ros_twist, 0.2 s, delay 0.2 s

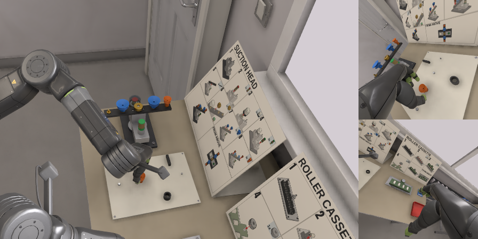R 525 -151 293, 0 0 -100, 100 0 0, 96, tips 15 -12 123, 21 106 124, 4 106 125, -13 107 122, -28 104 102. L 598 202 55, 0 0 -100, -38 -92 0, 26, tips 15 -19 124, 15 -75 126, 6 -44 74, -10 -40 66, -22 -39 60. Base. Camera 567 -392 954, 13 66 -74, 99 -7 11

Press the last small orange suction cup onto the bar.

right_twist: {linear: {x: 0.001, y: 0.002, z: 0.000}, angular: {x: 0.00, y: 0.00, z: 0.00}}
right_gripper: {position: 0.096}
right_thumb: {thumb_x: 0.000, thumb_y: 0.000, thumb_z: 0.000}
right_index: {index_x: 0.000, index_y: 0.000, index_z: 0.000}
right_middle: {middle_x: 0.000, middle_y: 0.000, middle_z: 0.000}
right_ring: {ring_x: 0.000, ring_y: 0.000, ring_z: 0.000}
right_little: {little_x: 0.000, little_y: 0.000, little_z: 0.000}
left_twist: {linear: {x: 0.002, y: 0.006, z: -0.049}, angular: {x: 0.00, y: 0.00, z: 0.00}}
left_gripper: {position: 0.016}
left_thumb: {thumb_x: 0.000, thumb_y: -0.008, thumb_z: 0.000}
left_index: {index_x: 0.000, index_y: 0.013, index_z: 0.000}
left_middle: {middle_x: 0.000, middle_y: 0.000, middle_z: 0.000}
left_ring: {ring_x: 0.000, ring_y: 0.000, ring_z: 0.000}
left_little: {little_x: 0.000, little_y: 0.000, little_z: 0.000}
cmd_vel: {linear: {x: 0.000, y: 0.000}, angular: {z: 0.00}}
